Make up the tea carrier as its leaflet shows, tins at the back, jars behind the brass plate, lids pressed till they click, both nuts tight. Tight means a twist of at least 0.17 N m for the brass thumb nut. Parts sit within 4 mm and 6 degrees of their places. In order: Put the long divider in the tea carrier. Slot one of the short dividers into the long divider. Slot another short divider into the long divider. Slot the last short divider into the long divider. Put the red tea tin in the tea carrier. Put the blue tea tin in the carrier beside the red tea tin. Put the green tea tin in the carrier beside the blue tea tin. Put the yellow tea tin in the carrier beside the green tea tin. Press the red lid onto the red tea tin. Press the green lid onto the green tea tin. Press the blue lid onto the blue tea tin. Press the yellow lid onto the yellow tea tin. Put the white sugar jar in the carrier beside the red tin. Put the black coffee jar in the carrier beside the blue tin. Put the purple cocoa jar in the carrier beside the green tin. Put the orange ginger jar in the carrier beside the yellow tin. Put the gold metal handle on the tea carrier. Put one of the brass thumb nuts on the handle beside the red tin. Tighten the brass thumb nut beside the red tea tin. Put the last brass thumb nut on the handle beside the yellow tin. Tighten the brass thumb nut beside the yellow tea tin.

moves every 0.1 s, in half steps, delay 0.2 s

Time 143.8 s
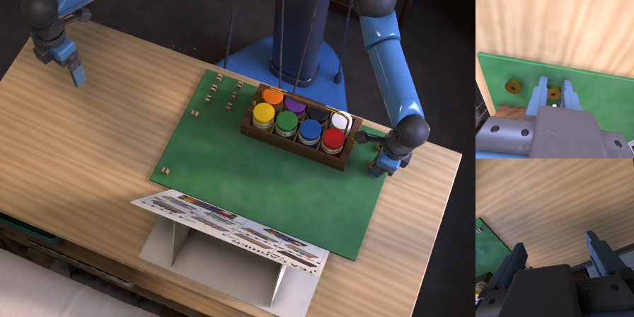C565 R396849471500600500424500564094e443808532 L586901432484599506461500408024e577823503

L500498500
L500484500
L500466500
L497446505
L492430510
L481426520
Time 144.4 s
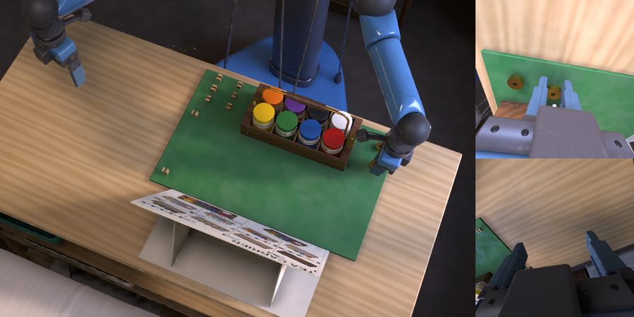C565 R396849471500600500424500564094e443808532 L586898432484599506461499408024e576823504

L469432531
L461450540
L458470545
L465488537
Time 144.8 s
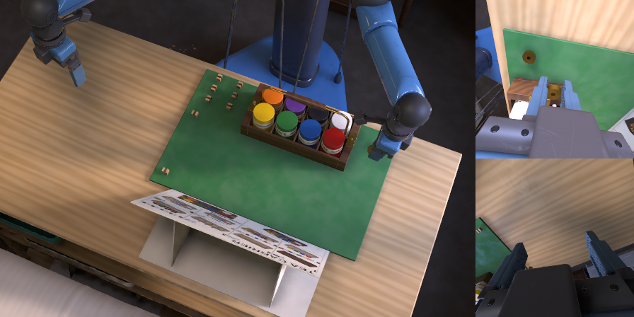C565 R396849471500600500424500564094e443808532 L582882436484599506461499408024e574825511

L476498525
L489500513
hold
hold
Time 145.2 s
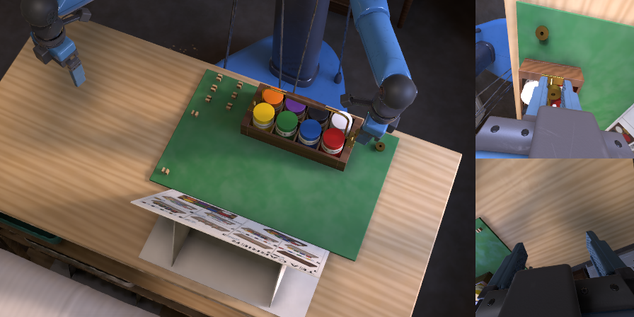C565 R396849471500600500424500564094e443808532 L574878444484599506461500408024e572826519

L492510502
L485520506
L488520508
L493518506
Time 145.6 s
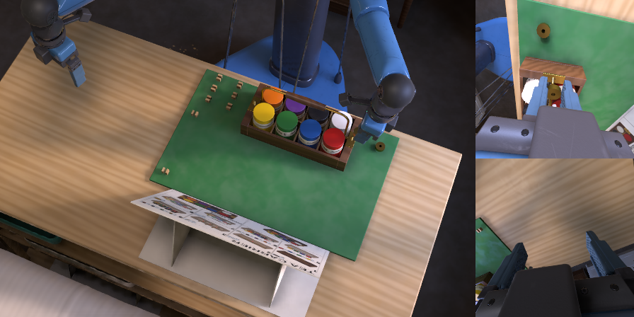C565 R396849471500600500424500564094e443808532 L573879444484598506461500408024e572826520

L499518502
L500518500
L500518500
L499514498
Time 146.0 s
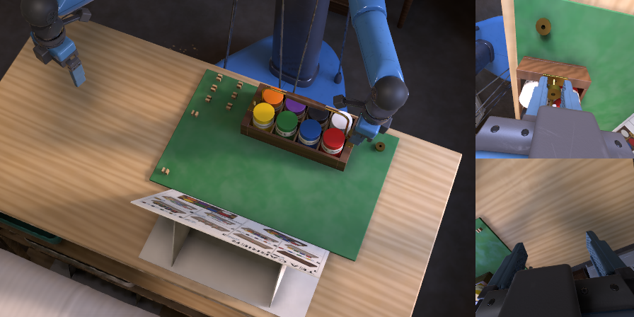C565 R396849471500600500424500564094e443808532 L571884445484599506461500408024e572826521

L500508500500506500500
L499502498500516500500
L499502498500526500500
L499502498500532500500
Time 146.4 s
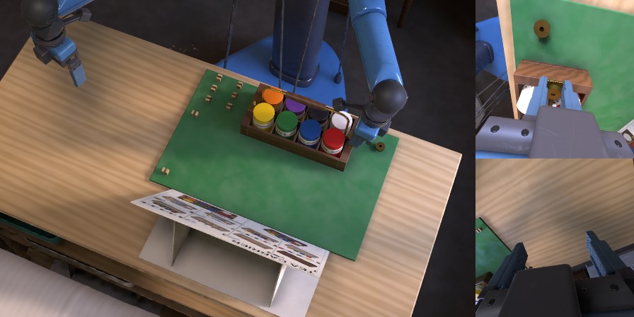C565 R396849471500600500424500564094e443808532 L571887445484598507460500409024e572826521

L499502498500536500500
L499502498500534500500
L499502498500520500500
hold
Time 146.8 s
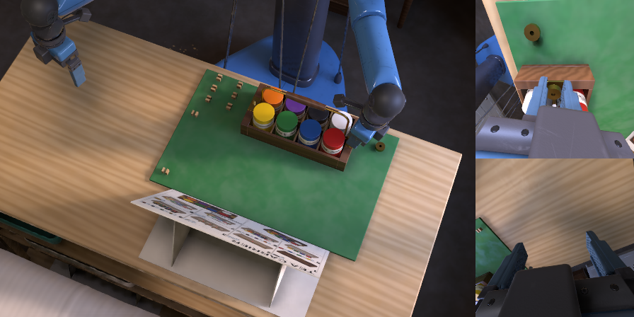C565 R396849471500600500424500564094e443808532 L571887445486598510440500420024e572826518

L500502500500502500500
hold
L500500500500500500500
hold
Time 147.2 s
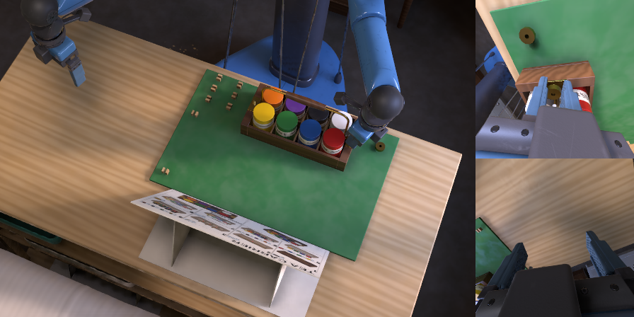C565 R396849471500600500424500564094e443808532 L571887445487598512433500426024e572826517

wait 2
L500500500500500500515
L500500500500500500504
L500500500500498500500
L502492499500482500500
L506482500502460499500
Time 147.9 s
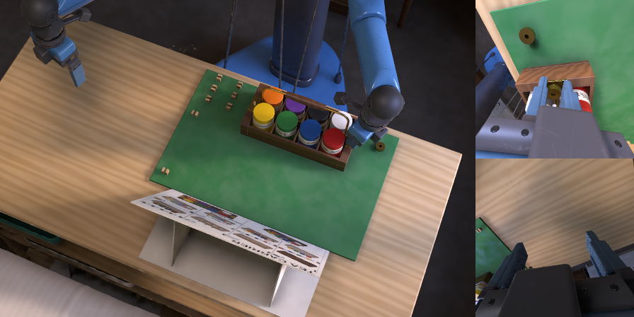C565 R396849471500600500424500564094e443808532 L571887445487598512433500426031e572826518

L511482495513438486507
L515492487527422472500
L516500483535416461500
L516506481533418455500
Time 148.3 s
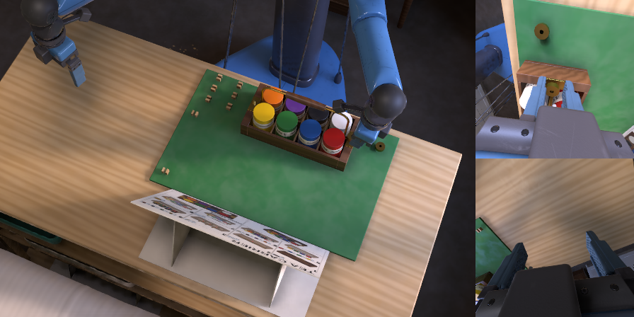C565 R396849471500600500424500564094e443808532 L573884444490598514464510407028e572825517

L510512485520444467500
L503516495
L495510495
L489508489498500501500
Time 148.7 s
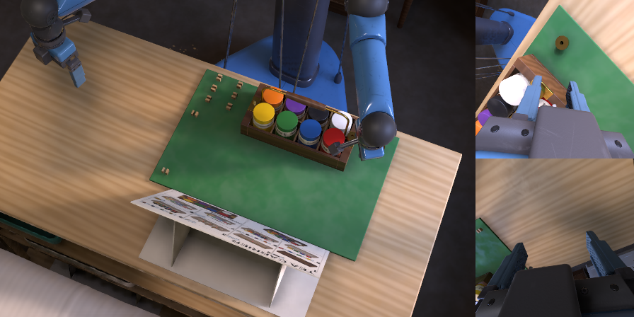C565 R396849470500600500424500564094e443808532 L575886440503595532517531407041e572823502

L483510490
L479510498
L482510511
L492510523
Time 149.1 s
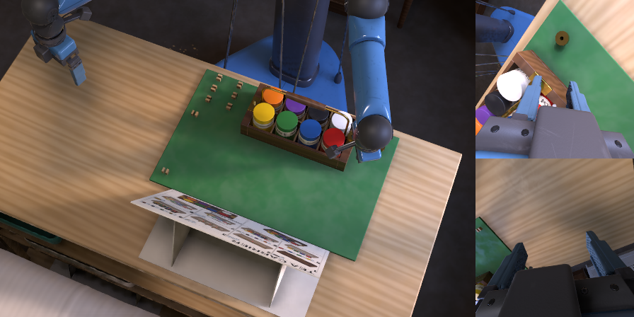C565 R396849471500600500424500564094e443808533 L573886439503594533518531407041e571822499

L503510526
L514510527
L523510516
L526510505
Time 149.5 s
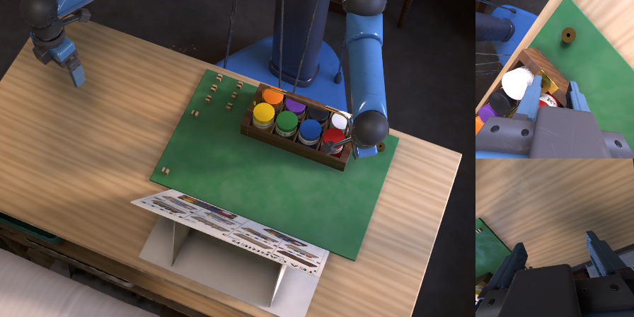C565 R395849471500600500424500565094e443808532 L571886442503595532517531407041e571823503

L520510490
L511510478
L499510475
L489508476
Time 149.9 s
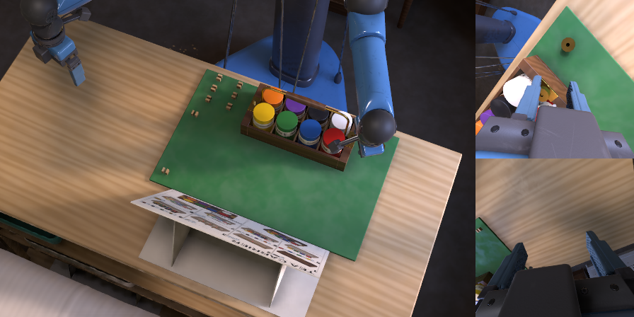C565 R395849471500600500424500564094e443808532 L575886443503594533518532407042e572823503

L480508487
L477508500
L483508515
L492508525
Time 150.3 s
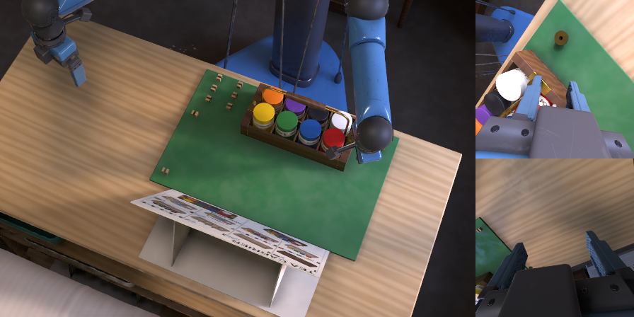C565 R396849471500600500424500564094e444808532 L573886439503594533518532407041e572822499

L504510528
L516510527
L523510516
L526510503
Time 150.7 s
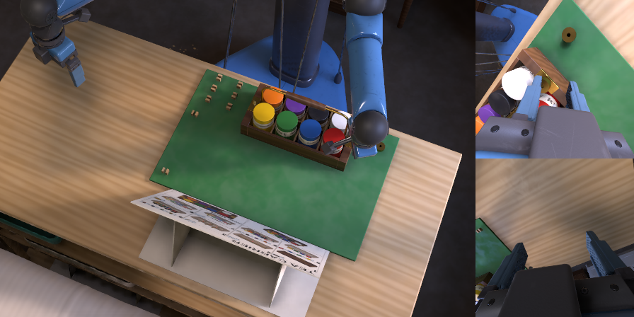C565 R395849471500600500424500565094e443808532 L571886442503595532518531407041e571823503

L522510490
L513510478
L499510475
L487508477
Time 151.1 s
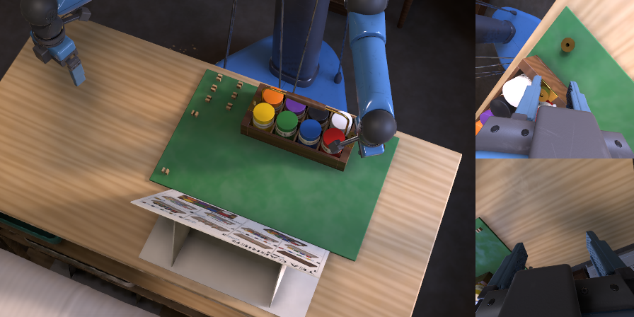C565 R395849471500600500424500564094e443808532 L575886443502594533518532407042e572823503

L480508489
L477508500
L483508513
L492508523
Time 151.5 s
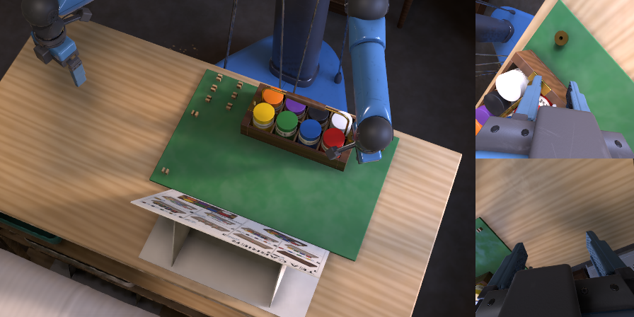C565 R396849471500600500423500564094e444808532 L573886439503594533518532407041e572822499

L504510528
L516510527
L523510514
L526510503
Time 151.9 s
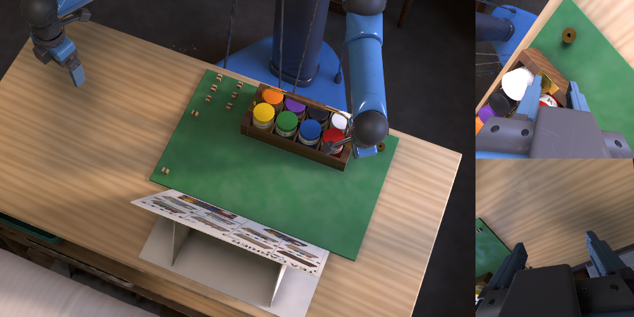C565 R395849471500600500424500565094e443808532 L572886443503595532518531407040e571823503

L520510490
L509510481
L503508482
hold
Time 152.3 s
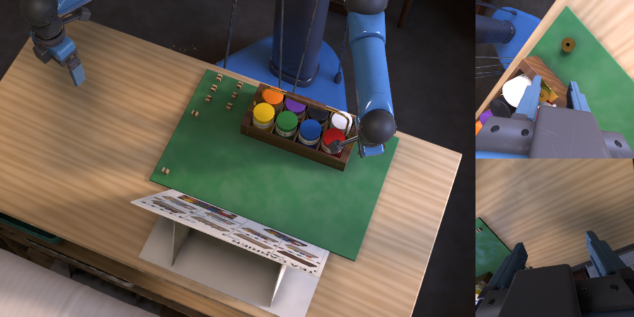C565 R395849471500600500424500564094e443808532 L575886443503594533518532407042e572823503

L500508494
hold
hold
hold
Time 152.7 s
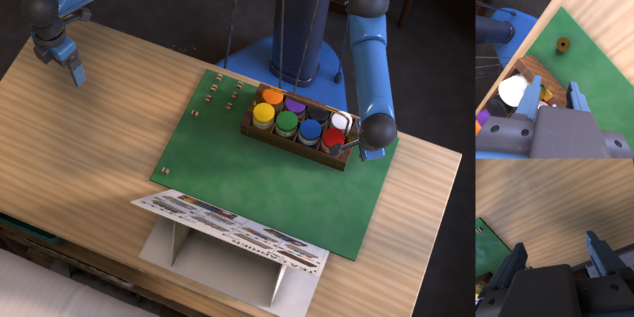C565 R396849471500600500424500564094e444808532 L576886441503594533518532407041e572823501

L493508491
L486508485
L480510489
L480510501
